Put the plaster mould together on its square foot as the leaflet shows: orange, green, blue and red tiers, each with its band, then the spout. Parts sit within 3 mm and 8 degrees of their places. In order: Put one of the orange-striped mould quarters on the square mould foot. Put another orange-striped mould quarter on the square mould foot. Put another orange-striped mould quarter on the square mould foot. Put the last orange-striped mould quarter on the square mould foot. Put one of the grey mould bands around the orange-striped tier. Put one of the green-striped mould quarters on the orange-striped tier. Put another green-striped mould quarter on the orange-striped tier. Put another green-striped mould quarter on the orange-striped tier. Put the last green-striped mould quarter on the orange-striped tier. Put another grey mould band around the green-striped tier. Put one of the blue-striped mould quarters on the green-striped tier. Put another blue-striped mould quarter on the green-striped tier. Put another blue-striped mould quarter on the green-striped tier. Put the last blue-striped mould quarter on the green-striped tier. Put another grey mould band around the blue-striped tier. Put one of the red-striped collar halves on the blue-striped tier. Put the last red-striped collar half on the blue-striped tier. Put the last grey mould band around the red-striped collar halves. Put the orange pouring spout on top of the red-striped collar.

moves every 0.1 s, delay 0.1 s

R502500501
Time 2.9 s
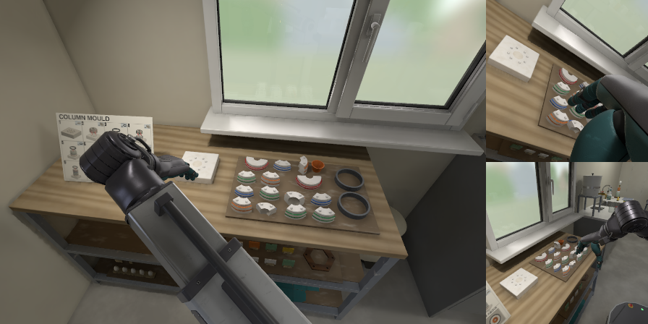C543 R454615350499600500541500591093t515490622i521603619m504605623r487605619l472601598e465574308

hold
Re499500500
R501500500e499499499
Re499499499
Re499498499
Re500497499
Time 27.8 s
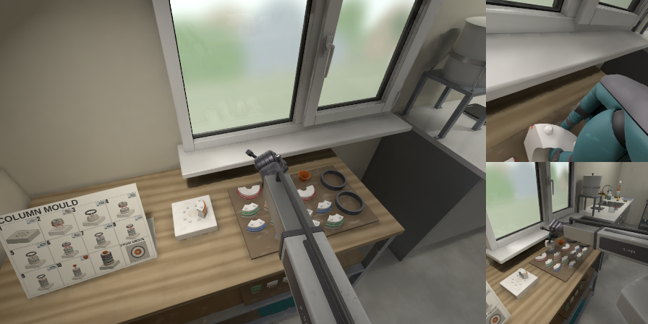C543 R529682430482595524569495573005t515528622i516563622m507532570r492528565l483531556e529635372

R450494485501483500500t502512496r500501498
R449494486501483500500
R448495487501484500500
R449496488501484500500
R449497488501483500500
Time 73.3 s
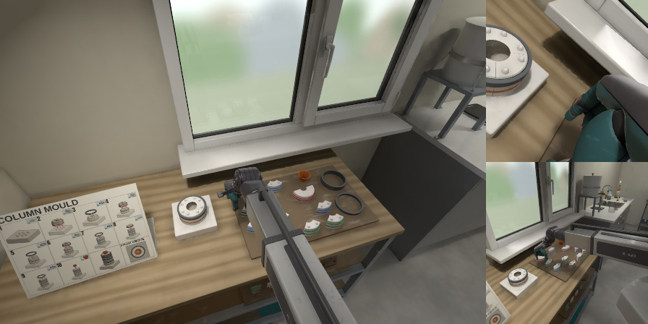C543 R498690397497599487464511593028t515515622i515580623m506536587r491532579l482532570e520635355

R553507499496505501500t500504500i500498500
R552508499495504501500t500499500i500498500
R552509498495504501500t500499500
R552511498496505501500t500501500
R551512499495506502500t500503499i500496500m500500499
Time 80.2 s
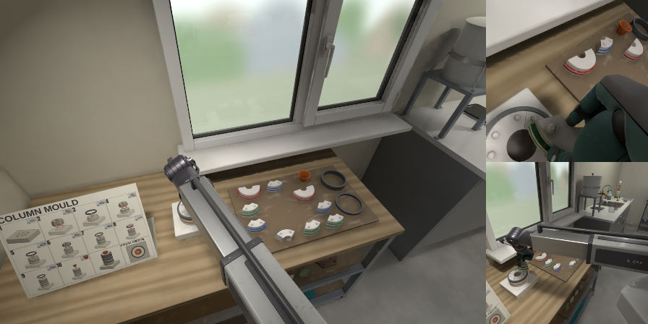C543 R458682396469595499581528551005t516527622i516563622m507532570r492529564l483531557e471626358

R468505501499518500500
R474506501499517500500
R480506501500515501500
R490504500500509501500
R498501500
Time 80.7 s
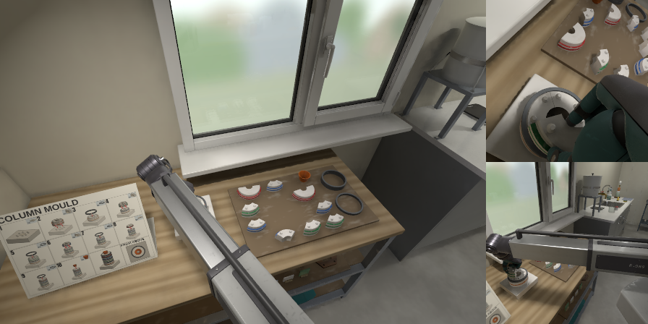C543 R443685396469595508593528523005t516527622i516563622m507532570r492529564l483531557e450629363

hold
hold
R502504502500497500500
R501508502500495500500
R501508502
R501505501
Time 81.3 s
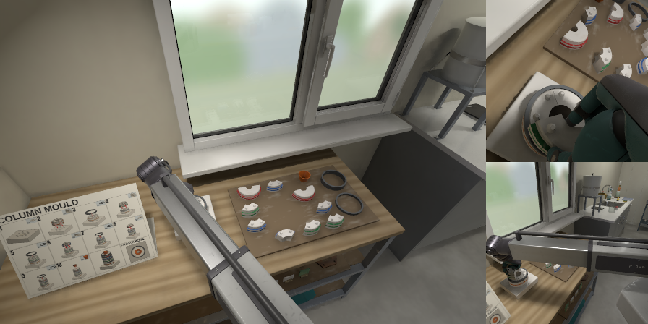C543 R442687397469595507592528526005t516527622i516563622m507532570r492529564l483531557e450631363

R502504501
R502505500t501510497i501495499
Rt500503499i500498500r500500499
Rt500499500i500499500r500500501l500500501
R501499501i499500500r499500500l500500499
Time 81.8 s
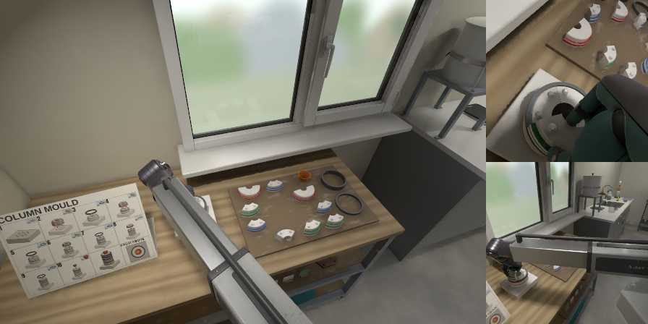C543 R442690397469595507592528526006t516527622i516564622m507532570r492529564l483531557e450633363

Rt500499500i500501500r500500499l501500500
Rt500499500r500500499l501500500
Rt500497500i499503501
Rt500494500i499509501m500500504r500500503l500500502
Rt500492500i500513500m500501507l499500508
Rt500495500i500509500m499503512r499501509l500500506
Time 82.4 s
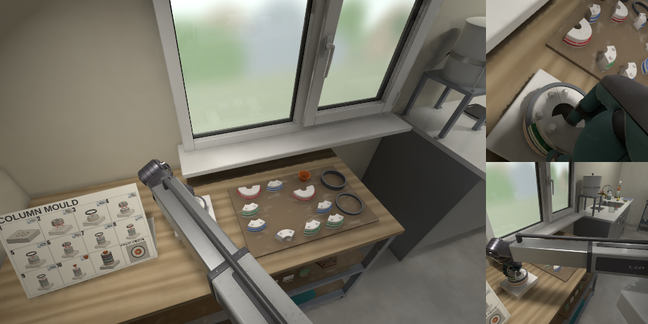C543 R442690397469595507592528526015t516521622i515570623m507532572r492529566l483531557e450633363

Rt499498500m499502509l500501509
Rt499501500m500502506l500501505
Rm500501503r500501503l499502504
Rt500501500m500501503r500501503l500501502
Rm500501503l500501502
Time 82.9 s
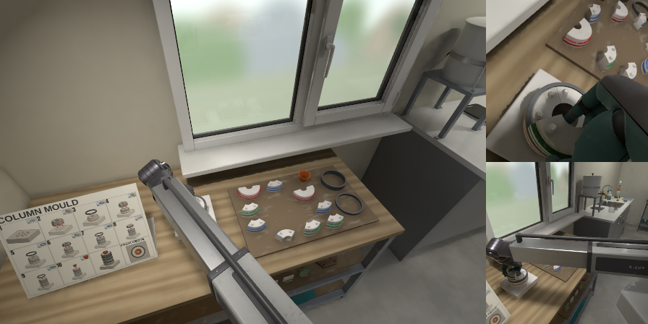C543 R442690397469595507592528526022t515519622i515577623m507535583r492530575l482532567e450633363

Ri500499500r500501502l500500504
Rm500501502l500500503
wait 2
R501486500
R502474500500499500500
R509472500500495499500
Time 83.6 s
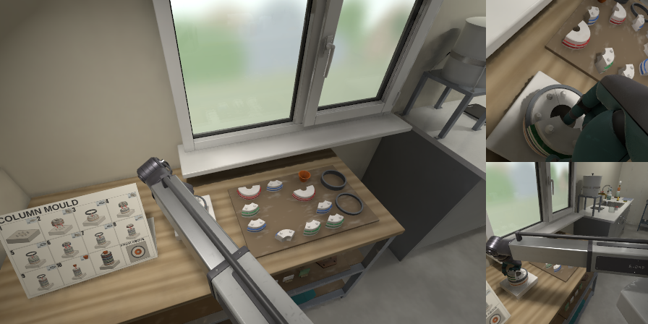C543 R442684397469595507592528527022t515519622i515576623m507536587r492531578l482532570e450628363

R518476501500491499500
R529481501500487498500
R540489500499484497500
R547494499500484496500
R550497499500484496500
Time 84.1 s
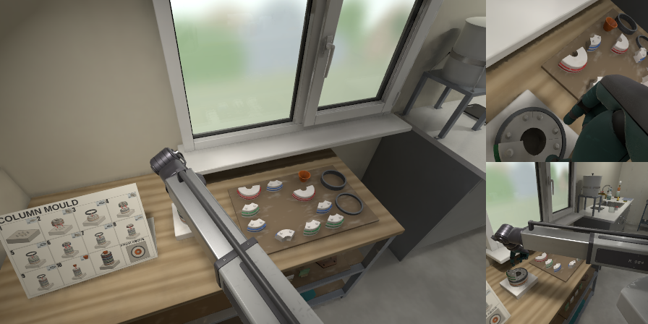C543 R457676397472596500585525547022t515519622i515576623m507536587r492531578l482532570e462621360

R552500498500485497500
R553502499501486497500
R553503499501486497500
R552505498501487497500
R551506498501488497500
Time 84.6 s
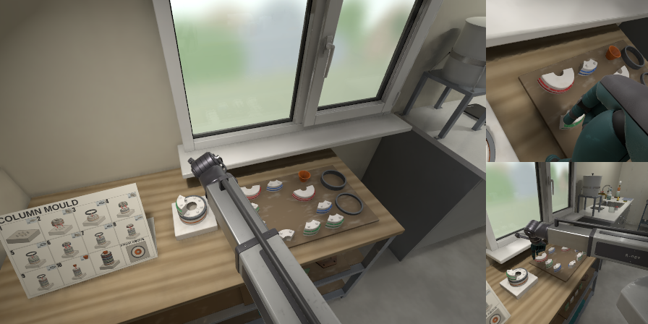C543 R486677395479598494569520569022t515519622i515576623m507536587r492531578l482532570e489622355

R552507499501488498500
R552508499501489498500
R552508498501489497500
R552508498501489497500
R552509498501489498500
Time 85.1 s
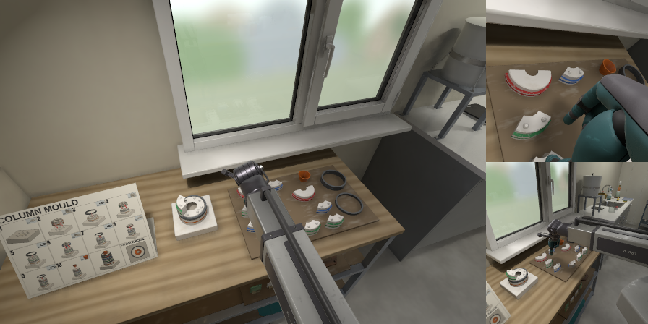C543 R517681394486599491551515585022t515519622i515576623m507536587r492531578l482532570e521627348

R551510498501489498500
R551510498502489498500
R551510498502489498500
R551511498501488498500
R551512498502488498500
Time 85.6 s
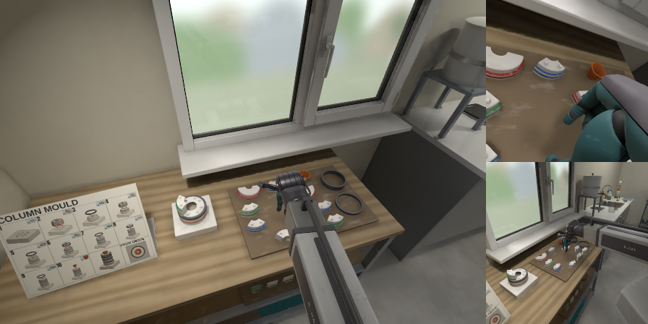C543 R543687393490599491533511594022t515519622i515576623m507536587r492531578l482532570e541631345

R550511498502488498500
R550512498502488498500
R551513498502487498500
R551513498503486498500
R550513498503485498500
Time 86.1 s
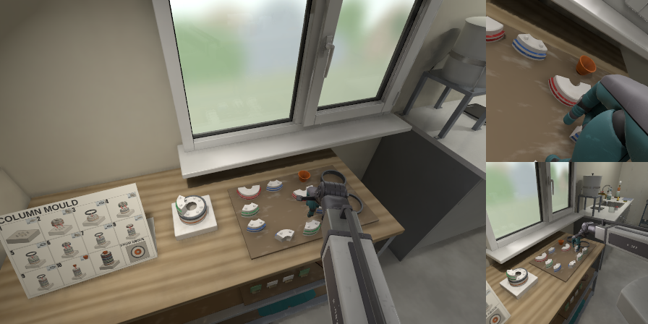C543 R570693392495600494510507599022t515519622i515576623m507536587r492531578l482532570e567638342

R549513498503484498500
R546513498503484498500
R537511498503485499500
R527508498503486499500
R515504499502492499500
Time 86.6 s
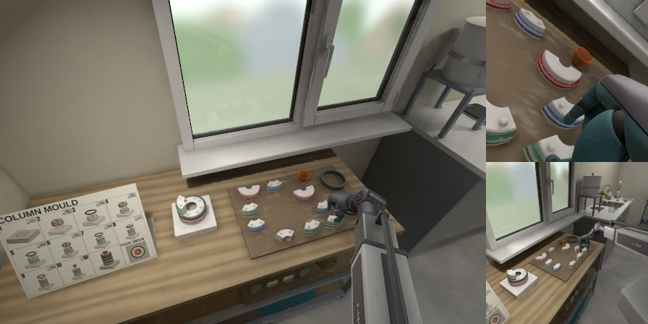C543 R595700391499600500478500598022t515519622i515576623m507536587r492531578l482532570e596646341

R505501500
hold
hold
hold
R504510501499501500500
R506518502
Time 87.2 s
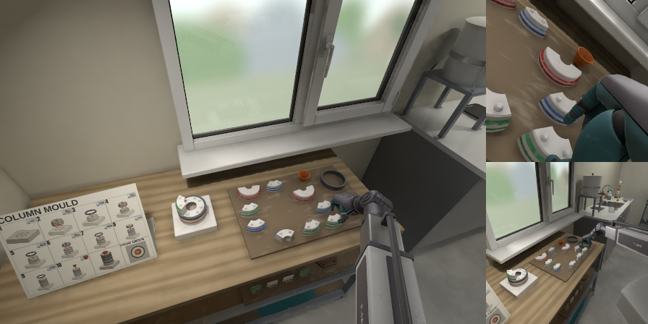C543 R596701391500600500476500597022t515519622i515576623m507536587r492531578l482532570e597646341

R505518502500501500500
R502514501
R501508500
hold
hold
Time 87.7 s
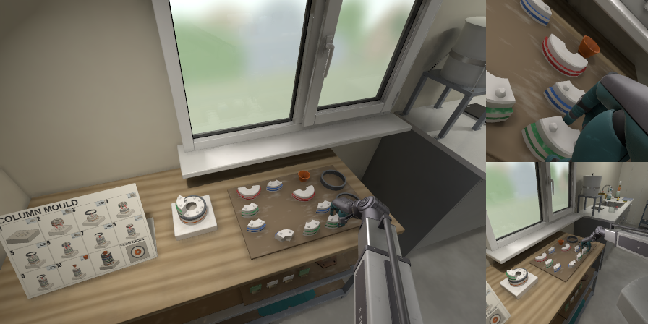C543 R598709391500600500478500597022t515519622i515576623m507536587r492531578l482532570e598652342

Rt500502500i500499500
Rt500505500i500496500
Ri500496500
Rt500504500i500496500
Rt500504500i500496500
Rt500504500i500496500
Rt500504500i500495500
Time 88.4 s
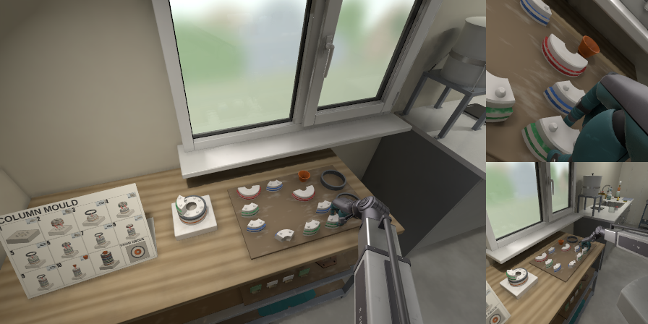C543 R598709391500600500478500597012t515526622i515569623m507536587r492531578l482532570e598652342

Rt500504500i500495500
Rt500501500i500498500
Rt501506498i501494499m500499499r500500499l501500499
Rt501511496i502489498m500498496r500499496l501499496
R500498500t501513496i502487498l502499496
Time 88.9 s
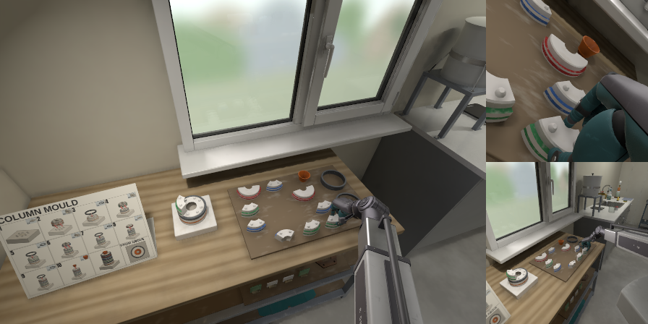C543 R598709391500600500478500597010t515527622i515567623m507536586r492531578l482532570e598652342

R500495501i501489498m500498496r500499496l502499496
R501489501m500498496r500499496l502500496
R501483500t501512497m500498496r500499496l501499496
R501478499m500499496r500499496l501499496
R501475500m500499496r500499496l500499496
